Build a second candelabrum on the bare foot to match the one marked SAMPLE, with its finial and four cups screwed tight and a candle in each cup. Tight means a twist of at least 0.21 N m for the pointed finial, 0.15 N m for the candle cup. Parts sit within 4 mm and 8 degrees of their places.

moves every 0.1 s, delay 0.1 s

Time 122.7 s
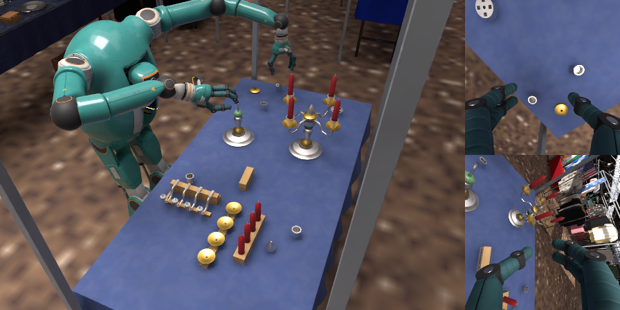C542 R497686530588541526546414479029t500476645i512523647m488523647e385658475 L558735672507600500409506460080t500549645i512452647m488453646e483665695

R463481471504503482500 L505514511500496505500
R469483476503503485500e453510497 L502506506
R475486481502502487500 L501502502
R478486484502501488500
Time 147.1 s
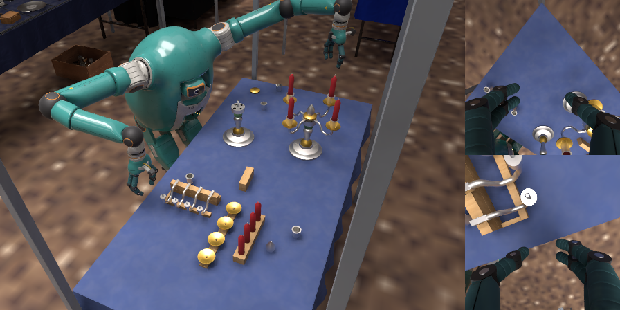C542 R420759503502600499437501422042t500470645i512529647m488529647e347687529 L609706638500600500530500404072t500545645i512456646m488456646e562668692

R531477483500485501500
R526481486500488501500
R520487489501491500500
R515490491501493500500
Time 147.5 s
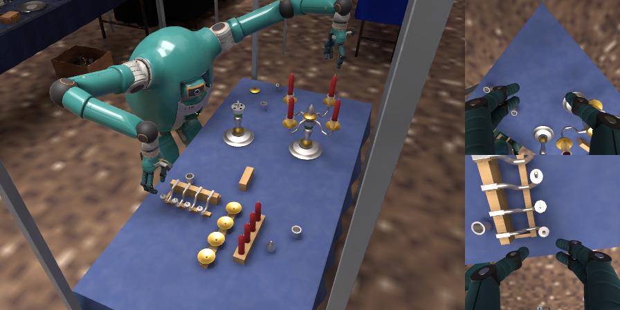C542 R433750496500600500455500411042t500470645i512529647m488529647e364670522 L609706638500600500530500404072t500545645i512456646m488456646e562668692

R508494495500496500500
R504496497499498500500
hold
R501499499500499500500
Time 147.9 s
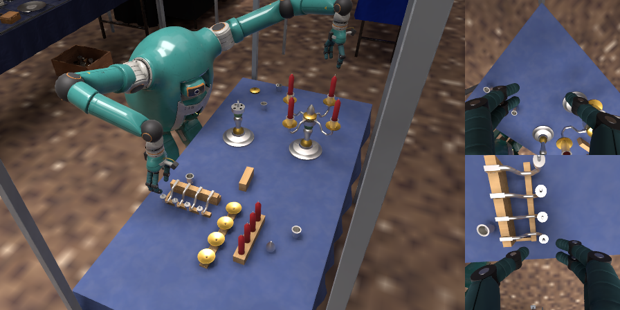C542 R436747494500600500460500408042t500470645i512529647m488529647e371665522 L609706638500600500530500404072t500545645i512456646m488456646e562668692

hold
hold
hold
R499506500
R499512500
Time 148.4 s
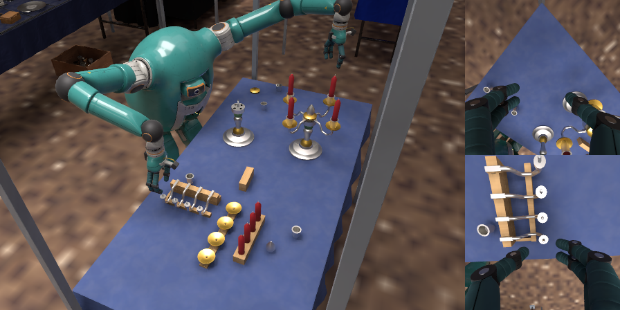C542 R436747494500600500461500408042t500470645i512529647m488529647e371665522 L609706638500600500530500404072t500545645i512456646m488456646e562668692

R498519501
R498523501
R499521501
R500517500
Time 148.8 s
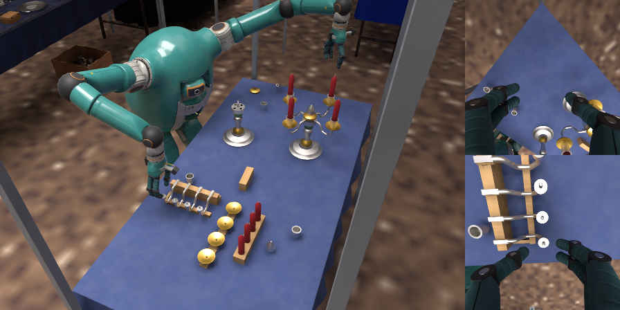C542 R436753494500600500461500408042t500470645i512529647m488529647e374664521 L609706638500600500530500404072t500545645i512456646m488456646e562668692

R500514500
R500512501
R500508501
R500504500
